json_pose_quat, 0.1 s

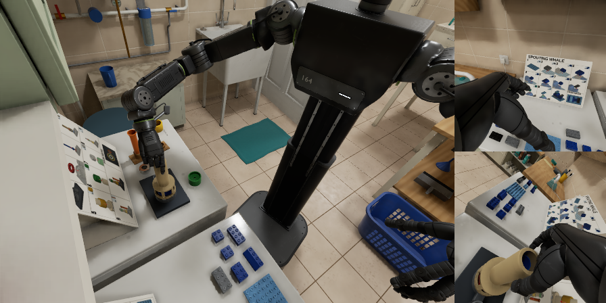R 531 -281 1045, 0 0 -100, 35 94 0, 38, tips 13 5 105, 13 74 106, 5 37 63, -9 34 55, -18 33 50. L 464 280 1257, 21 -61 -77, -94 -34 1, 81, tips 13 10 103, 18 -89 104, 3 -90 105, -11 -90 102, -24 -88 86. Base. Camera 750 148 1581, -56 -42 -71, -67 74 9
{"right": {"position": [0.531, -0.281, 1.045], "rotation": [0.003, 0.180, 0.984, -0.001], "gripper": 0.038, "thumb": [0.013, 0.005, 0.105], "index": [0.013, 0.074, 0.106], "middle": [0.005, 0.037, 0.063], "ring": [-0.009, 0.034, 0.055], "little": [-0.018, 0.033, 0.050]}, "left": {"position": [0.464, 0.280, 1.257], "rotation": [0.198, 0.770, -0.539, 0.278], "gripper": 0.081, "thumb": [0.013, 0.010, 0.103], "index": [0.018, -0.089, 0.104], "middle": [0.003, -0.090, 0.105], "ring": [-0.011, -0.090, 0.102], "little": [-0.024, -0.088, 0.086]}, "base": [0.000, 0.000, 0.000]}

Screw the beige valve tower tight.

{"right": {"rotation": [0.002, 0.181, 0.983, -0.001], "gripper": 0.034, "thumb": [0.013, 0.009, 0.105], "index": [0.013, 0.070, 0.106], "middle": [0.005, 0.036, 0.063]}}
